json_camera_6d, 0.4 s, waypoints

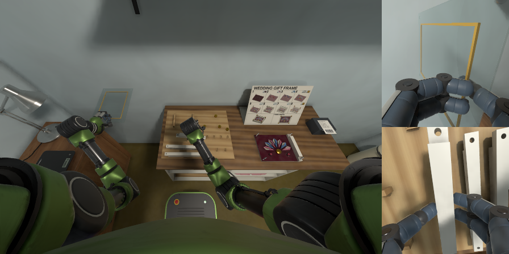R 0 55 851, 0 52 85, -10 85 -52, 17, tips 0 -17 144, 12 17 146, -12 16 146. L -485 -75 746, -1 -59 81, 0 81 59, 0, tips 0 24 145, 12 19 116, -12 19 116. Base. Head 0 57. Camera 1654, 0 -53 -85
{"right": {"position": [0.000, 0.055, 0.851], "rotation": [0.995, 0.090, -0.051, -0.104, 0.848, -0.520], "gripper": 0.017, "thumb": [0.000, -0.017, 0.144], "index": [0.012, 0.017, 0.146], "middle": [-0.012, 0.016, 0.146]}, "left": {"position": [-0.485, -0.075, 0.746], "rotation": [1.000, -0.002, 0.008, -0.003, 0.809, 0.588], "gripper": 0.000, "thumb": [0.000, 0.024, 0.145], "index": [0.012, 0.019, 0.116], "middle": [-0.012, 0.019, 0.116]}, "base": [0.000, 0.000, 0.000], "head": [-0.002, 1.001]}

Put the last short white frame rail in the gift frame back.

{"right": {"position": [0.135, 0.064, 0.839], "rotation": [0.881, 0.399, -0.255, -0.473, 0.744, -0.471], "gripper": 0.002, "thumb": [0.000, -0.005, 0.140], "index": [0.012, 0.006, 0.142], "middle": [-0.012, 0.005, 0.142]}, "left": {"position": [-0.484, -0.075, 0.744], "rotation": [1.000, -0.002, 0.009, -0.004, 0.807, 0.591], "gripper": 0.001, "thumb": [0.000, -0.001, 0.134], "index": [0.012, 0.024, 0.114], "middle": [-0.012, 0.024, 0.114]}, "base": [0.000, 0.000, 0.000], "head": [-0.001, 1.001]}
